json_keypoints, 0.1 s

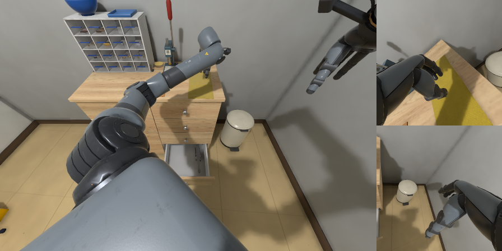R 566 24 1058, 0 0 -100, 100 0 0, 96, tips 17 -13 122, 29 106 124, 6 107 125, -18 107 121. L 663 463 869, 0 -1 -100, -75 -67 1, 35, tips 17 -21 124, 26 -73 125, 6 -72 125, -15 -73 121. Camera 104 54 1243, 44 44 -78, 71 -71 0
{"right": {"points": [566.5, 23.7, 1178.3, 508.3, 23.6, 1058.4, 624.3, 23.7, 1058.2], "thumb": [16.8, -12.7, 121.9], "index": [29.1, 105.9, 123.5], "middle": [5.6, 107.0, 124.6], "ring": [-18.0, 106.8, 121.1]}, "left": {"points": [663.7, 464.2, 989.2, 643.1, 445.2, 869.3, 683.8, 481.5, 869.0], "thumb": [17.0, -21.2, 123.7], "index": [25.9, -72.5, 124.7], "middle": [5.6, -71.9, 124.7], "ring": [-14.9, -72.9, 121.0]}}

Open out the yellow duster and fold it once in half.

{"right": {"points": [566.4, 23.5, 1178.3, 508.3, 23.4, 1058.3, 624.3, 23.6, 1058.2]}, "left": {"points": [642.5, 426.0, 1012.9, 621.7, 405.8, 893.5, 659.8, 441.6, 892.3], "thumb": [16.9, -21.8, 123.7], "index": [26.1, -71.0, 124.7], "middle": [5.6, -70.6, 124.8], "ring": [-15.1, -71.3, 121.1]}}
